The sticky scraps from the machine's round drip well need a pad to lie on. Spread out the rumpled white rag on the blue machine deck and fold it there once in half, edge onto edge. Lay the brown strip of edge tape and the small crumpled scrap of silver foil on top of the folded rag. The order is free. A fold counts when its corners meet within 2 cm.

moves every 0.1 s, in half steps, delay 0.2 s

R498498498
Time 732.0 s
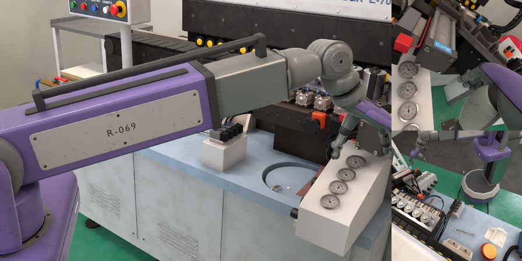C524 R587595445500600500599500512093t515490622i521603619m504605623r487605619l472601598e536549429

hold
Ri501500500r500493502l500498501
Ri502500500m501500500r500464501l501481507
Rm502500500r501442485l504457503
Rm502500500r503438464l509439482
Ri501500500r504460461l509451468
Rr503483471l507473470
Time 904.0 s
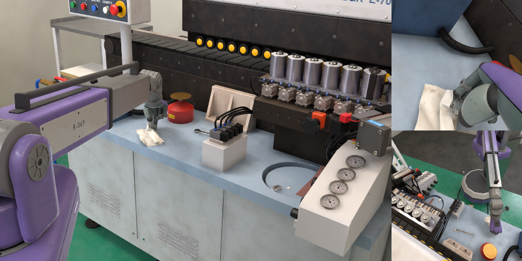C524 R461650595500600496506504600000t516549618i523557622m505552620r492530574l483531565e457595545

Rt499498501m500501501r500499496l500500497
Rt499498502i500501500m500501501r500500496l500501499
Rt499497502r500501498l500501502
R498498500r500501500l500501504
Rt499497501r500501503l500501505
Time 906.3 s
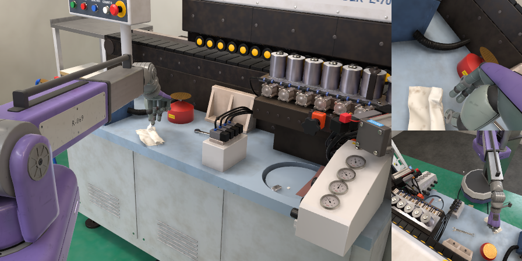C524 R464640590501600502532498595020t515530622i524566623m506566623r492532578l482533570e453587537

R495502471500526498500t500494500i500505500m500505500
R495500471500526498500t500497500i500502500m500502500
R497500472502526498500t500495500i500505500m500505500
R495500471502526498500t500498500i500503500m500503500
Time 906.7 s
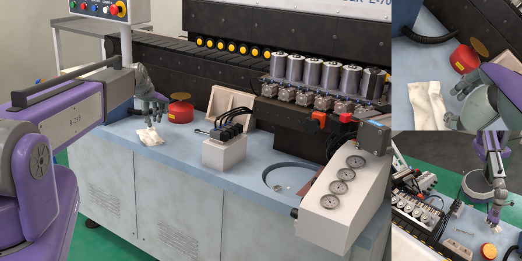C524 R463640584502600503548497587029t515525622i524570623m506570623r492532578l482533570e448587532

R495502471502526498500t500495500i500506500m500505500
R495506473500524498500t500497500i500502500m500502500
R496510476500522498500t500495500i500505500m500505500
R496516481500516500500t500497500i500502500m500502500
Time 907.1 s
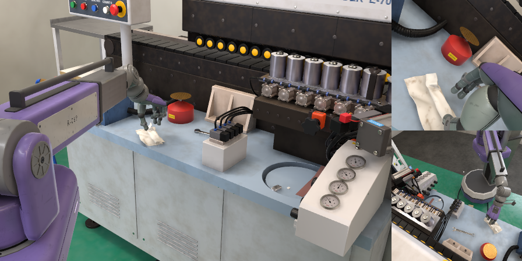C524 R462640579503600504563495577038t515521622i524575623m506575623r492532578l482533570e442588528

R497522488500510500500t500495500i500505500m500505500
R498526496t500498500i500502500m500502500
R500528498500500500500t500495500i500504500m500505500
R500522498t500493500i500507500m500507500
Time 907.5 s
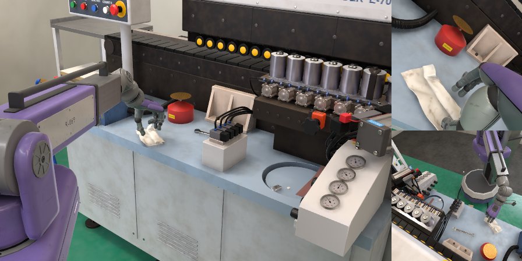C524 R462643575504600504572494569047t515517622i524579623m506579623r492532578l482533570e439591527

R502512498t500490500i500510500m500510500
Rt500489500i500510499m500511500
Rt500490500i500509499m500510500
hold
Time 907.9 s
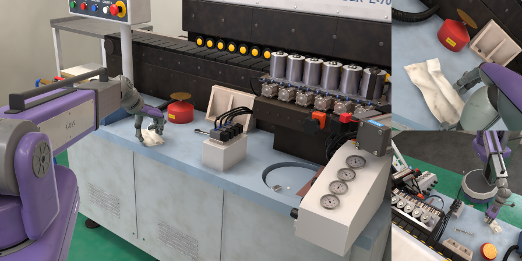C524 R461648575504600504572494569062t515509622i524586623m506586623r492532578l482533570e439595527

hold
hold
hold
R500502498
R500508498
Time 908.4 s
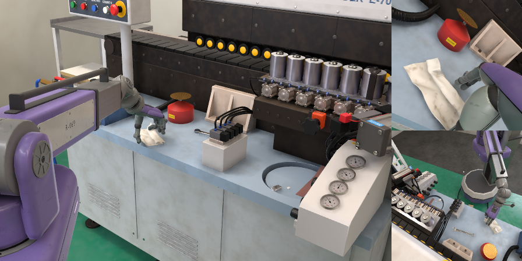C524 R462648575504600504572494569081t515500622i524595622m506596623r492532578l482533570e439595527

R500510498
R500508500500500502500t500502500i500498500m500499500
R498504498t501503500
R496500496t501511501i500495501m500494500r500499497l501499499
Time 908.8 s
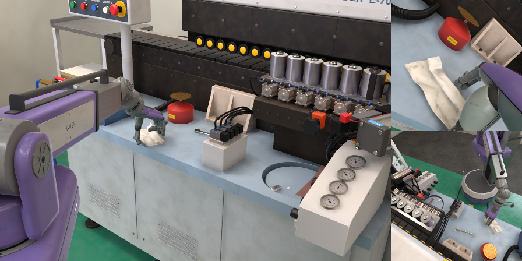C524 R462650575504600504572494569081t515500622i524595622m506596623r492532578l482533570e439596527

R497498494t500502500i500501500m500498500r500499500l500500501
R497498494t500502500i500498501m500495500
R497498494500500498500t500499500i500494501m500498500r500500501
R495498493t500509500i500488501m500494500r500500497l501500498
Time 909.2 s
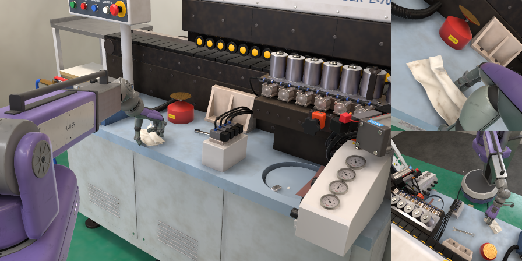C524 R461650575504600503572495569070t515507622i524592622m506592623r492531577l482532569e439596526

R494498495t500499500i500501500m500499500r500501500l501500501
R496498496t500501500i500501500m500497500
R497498494502500498500t500500499i500500499m500495500r500500501l500500502
R495496493504500496500t500503500i500495500
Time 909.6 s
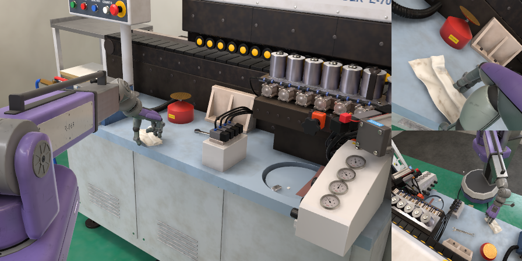C524 R460650574505600503572494569064t515508622i524587623m506588623r492531577l482532570e438597525

R493496493507500495500t500504500m500495500
R495496493507500493500i500495500m500495500
R495496491509500493500i500494500m500495500
R495496493509500493500t500504500m500495500
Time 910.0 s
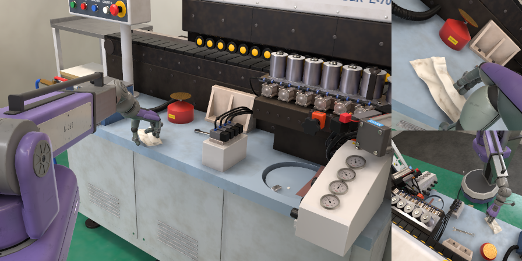C524 R459650573507600507572490569058t515511622i524584623m506583623r492531578l482532571e436597524

R495496493507500493500i500495500m500496500
R495498493507500493500t500505500i500495500m500495500
R495498493507500493500
R495498493507500495500t500504500i500495500m500496500
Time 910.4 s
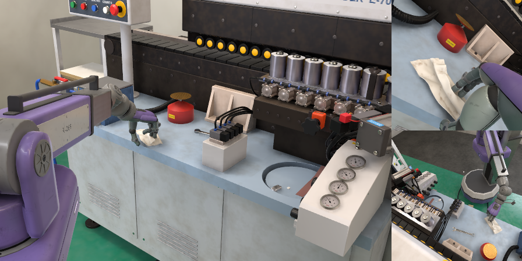C524 R458649572512599511571483569048t515514622i524577623m506577623r492531578l482532571e433599520

R495498493t500506500i500496500m500496500
R497500494t500504499m500496499l501500500
R496500496498500500500t501517496i499490499m500489497r500499496l501500497
R496502496498500502500t499501500i500498500m500497500r499500500l500501500
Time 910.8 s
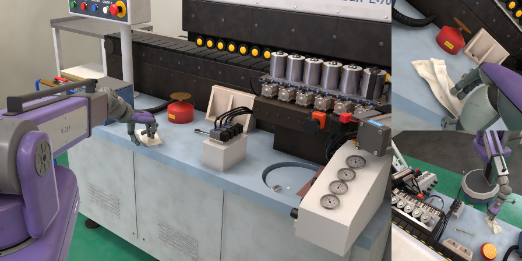C524 R457649571515598515570479568037t516520622i524572623m506572623r492531578l482532571e431600518

R496500496496500504500t499502501i500497500m500498501
R498500496495500506500t499500502i501499501m500500502r500500501
R498500496493500507500i500497500m500498500
R498500496493500507500t500505500l501500501
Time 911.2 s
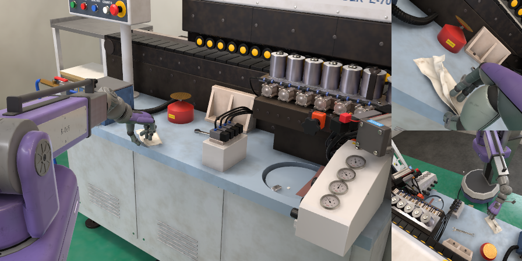C524 R456650571514598513571481568027t515525622i523567623m506567623r491531578l481533570e431600518

R498500498495500506500t501508498i499495499m500495499r500500498l501499499
Rt500502500i501500500m500499500r499500500l501500500
R500498498i500501500
hold
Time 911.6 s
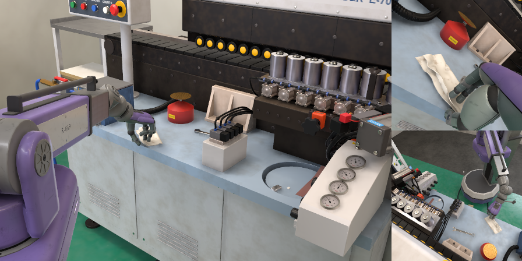C524 R456650570510599509571487569016t516532621i523563623m506563622r492531578l482532570e432599519

Rm500501500l500500501
Rr501500500
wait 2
R504498500491500509500r500500499
R506498503482500518500
R506498505475500526500
R504498502477500524500
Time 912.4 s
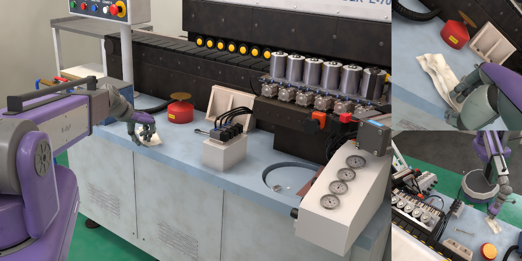C524 R456650570508599507571489569019t515531622i523565623m506564623r492531579l482532571e433598519

R502498502484500516500
hold
hold
hold
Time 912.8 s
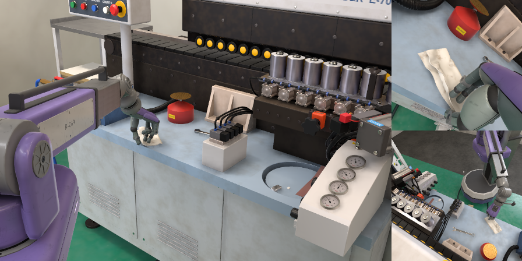C524 R456650570494600493572509569019t515531622i523565623m506564623r492531578l482532571e439593527

hold
R500500498
hold
R500502498
R502502500
R504502502
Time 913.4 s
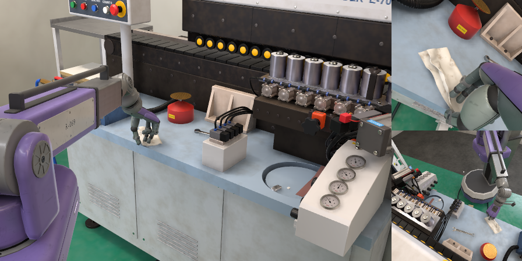C524 R456650570493599492572511569019t515531622i523565623m506564622r492531578l482532571e439593527

R509502507
R513502511m501502502
R517502514i501501501
R518502516i501502501m501503502
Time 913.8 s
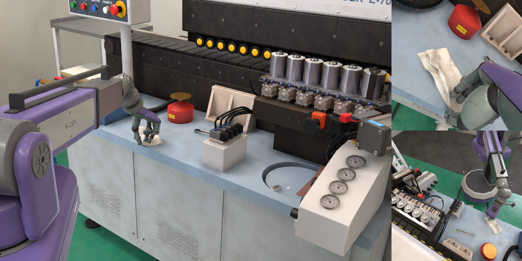C524 R457651571493599492572511569017t515531622i523563622m506563622r492531578l482532571e440594528

R516502516m500505502
R515504514
R511504509i501503501m500506502
hold
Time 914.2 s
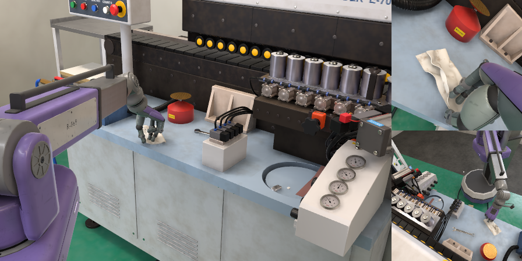C524 R460651574493599492572511569017t515531622i524563623m506562622r492531578l482532571e443594531

Rm500507502
Rm500507502
Ri500503500m500508501
R500500498i500504500
R502486498t500499500i500505500m500509502
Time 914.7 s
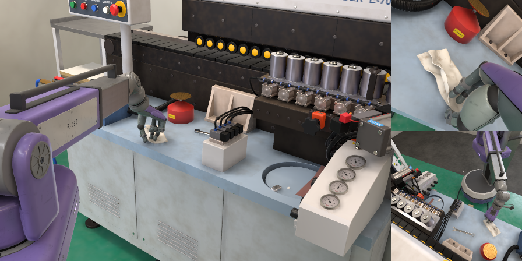C524 R461651575493599492572510569018t515531622i524564623m506563623r492531578l482532571e444594533

R502470496
R506454484504496496500t500496500i500504500m500504501
R509444469509492493500t500498500i500499500m500497499
R513438449515488489500t500495500i500502500m500499499
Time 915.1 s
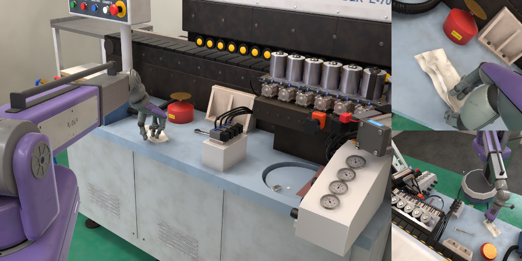C524 R461647575493599492571510569025t515530622i524568623m506572624r492531578l482532571e444592532

R519436436518484486500t500499500i500499500m500497499
R519438434518484484500t500496500i500503500m500502500
R516448443516486486500t500494500i500505500m500505500
R510468465
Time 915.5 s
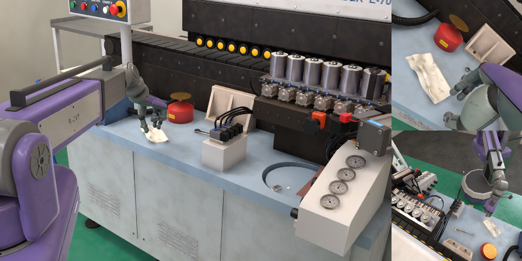C524 R464635565501600502565497576028t515526622i524569623m506570623r492531578l482532571e444584519

hold
R502498498502500500500
hold
R500498498
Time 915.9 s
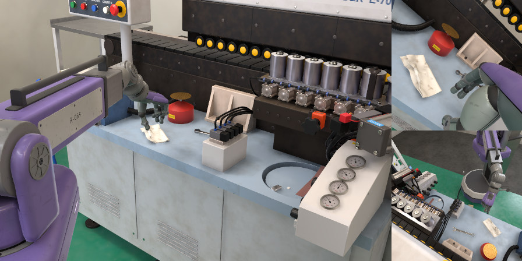C524 R466630560506600508561490578039t515521622i524574623m506575623r492531578l482532571e445580507

hold
R509494487500498500500
R529490469500494500500
R552484445500490500500
R566480428500486500500
